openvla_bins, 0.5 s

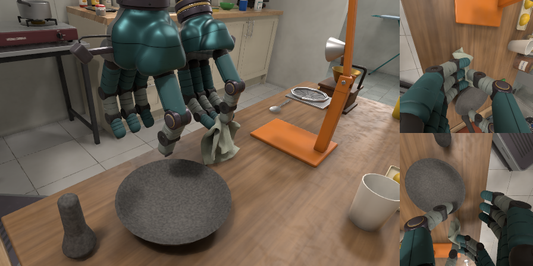R -106 -4 525, -7 85 52, -71 -41 57, 78, tips 0 -55 232, 37 52 235, 0 51 234, -37 52 235. L 51 -47 639, 26 95 19, 66 -3 -75, 0, tips 0 15 231, 37 -2 233, 0 -12 238, -37 -5 234. Camera 399, 7 -85 -52

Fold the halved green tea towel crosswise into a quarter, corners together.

141 139 117 128 128 128 99 128 128 128 128 128 128 128 128 128 128 128 128 145 122 106 128 128 128 0 128 128 128 128 128 128 128 128 128 128 128 128
